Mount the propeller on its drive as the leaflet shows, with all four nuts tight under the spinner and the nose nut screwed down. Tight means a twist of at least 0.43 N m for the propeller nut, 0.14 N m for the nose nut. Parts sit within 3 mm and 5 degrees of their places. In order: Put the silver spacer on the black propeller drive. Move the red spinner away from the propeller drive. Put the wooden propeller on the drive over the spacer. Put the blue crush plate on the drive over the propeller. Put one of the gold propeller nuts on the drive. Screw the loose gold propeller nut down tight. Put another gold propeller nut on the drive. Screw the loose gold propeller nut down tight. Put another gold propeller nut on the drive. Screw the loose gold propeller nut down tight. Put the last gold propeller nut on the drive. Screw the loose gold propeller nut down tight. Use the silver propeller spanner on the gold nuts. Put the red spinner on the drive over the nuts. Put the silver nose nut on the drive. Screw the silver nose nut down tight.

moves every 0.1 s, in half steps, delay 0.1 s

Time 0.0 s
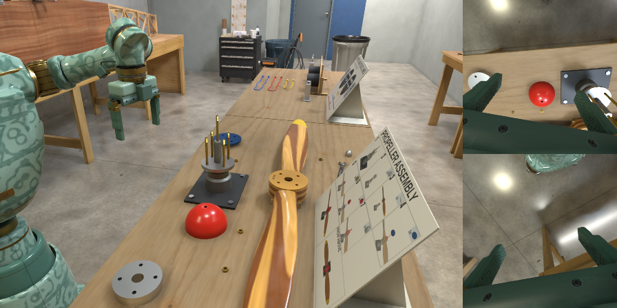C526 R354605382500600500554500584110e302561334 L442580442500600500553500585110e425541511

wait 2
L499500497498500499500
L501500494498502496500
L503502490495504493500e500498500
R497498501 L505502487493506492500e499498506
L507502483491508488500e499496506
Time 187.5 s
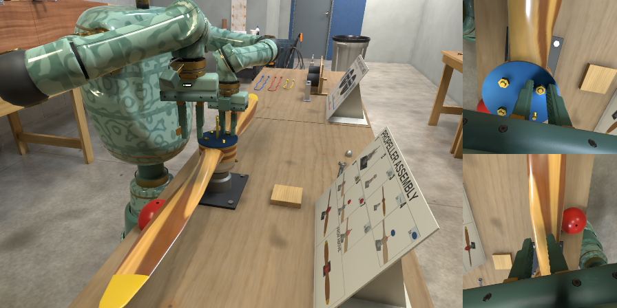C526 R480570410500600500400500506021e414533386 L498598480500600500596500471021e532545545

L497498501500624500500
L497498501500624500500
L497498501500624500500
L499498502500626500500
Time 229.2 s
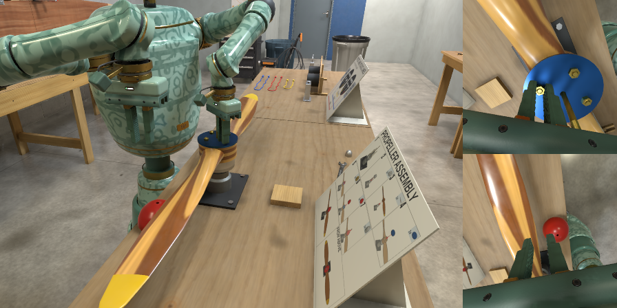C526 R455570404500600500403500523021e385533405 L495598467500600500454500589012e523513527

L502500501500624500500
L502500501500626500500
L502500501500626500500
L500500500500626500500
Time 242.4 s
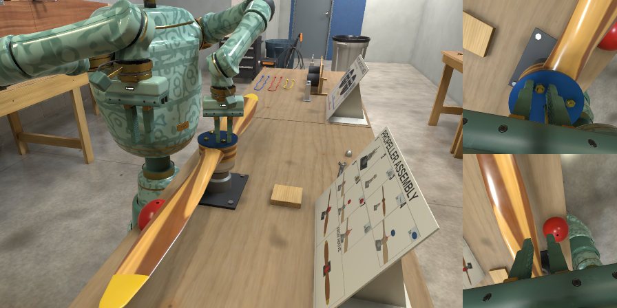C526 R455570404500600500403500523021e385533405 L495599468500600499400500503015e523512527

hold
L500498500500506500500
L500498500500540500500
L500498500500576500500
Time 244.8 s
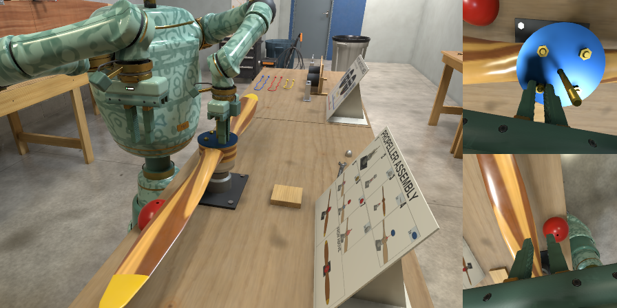C526 R455570404500600500403500523021e385533405 L495599467499600500541500591019e524513527

L500498500
hold
L498492499
L498482499
L497462501
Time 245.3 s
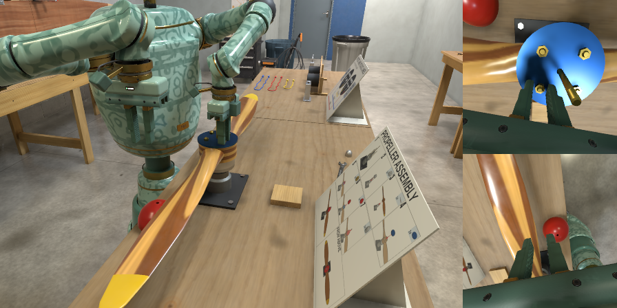C526 R455570404500600500403500523021e385533405 L495598467499600500541500591020e524513527

L499442502
L501420503
L502402504
L501398503
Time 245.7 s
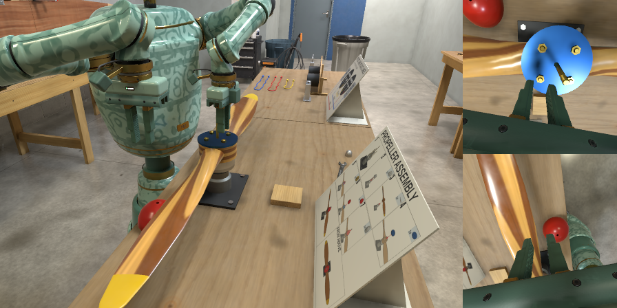C526 R455570404500600500403500523021e385533405 L495585467499600500541501591020e523504531

L498406503
L499430502
L500454500
L500478500
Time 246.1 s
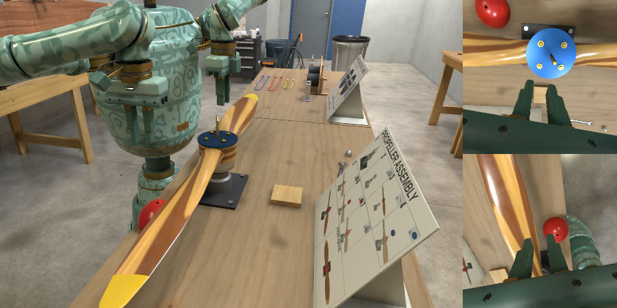C526 R455570404500600500403500523021e385533405 L495568468499600500541501591020e521497534

hold
hold
hold
B499501496
B497505483
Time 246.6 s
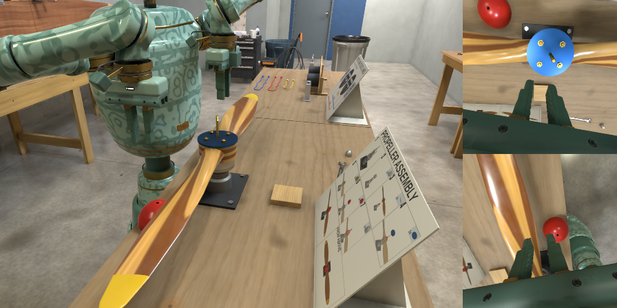C526 R455570404500600500403500523021e385533405 L495566468499600500541500591020e520496534

B495510466
R498498503 B493514450
B492517439
B491519432
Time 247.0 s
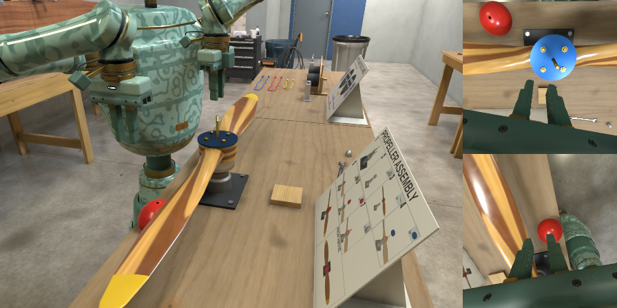C526 R444570406500600500405500532021e374533414 L489566466499600500549500587020e520496530

B491519431
B491517436
B492515446
B494510462
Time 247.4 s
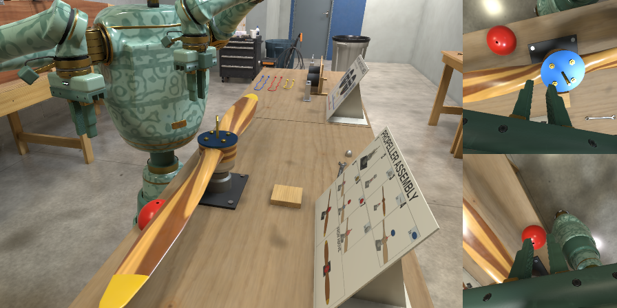C526 R420570414500600500413500549021e353533434 L476566464499600500565500576020e518496521

B497505480
hold
hold
hold
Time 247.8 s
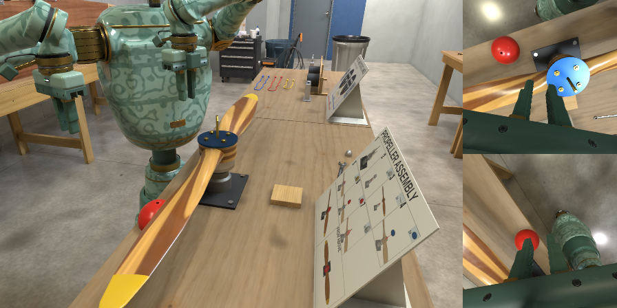C526 R411570418500600500417500555021e346533444 L471566464500600500570500571020e517496518

hold
hold
hold
L511504504500488500513
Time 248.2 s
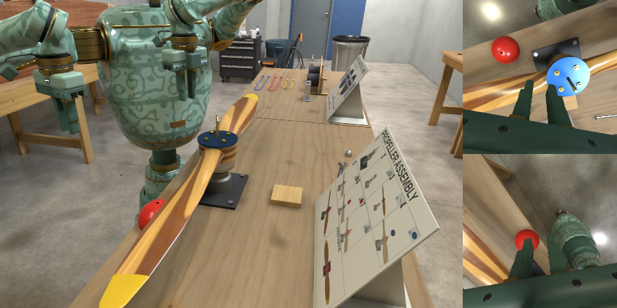C526 R411570418500600500417500555021e346533443 L471566464499600500570500571020e517496518

L526510510500472500500
L548518516500450500500
L566524521500430500500
L584532527500412500500
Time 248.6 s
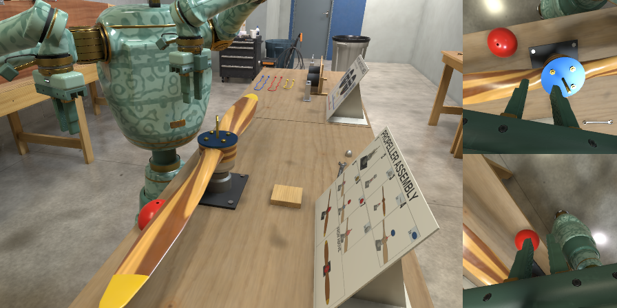C526 R411570418500600500417500555021e346533443 L476568466499600500555500584033e521496520

L594536533500400500500
L600540534500392500500
L600542534500392500500
L600544534503392499500
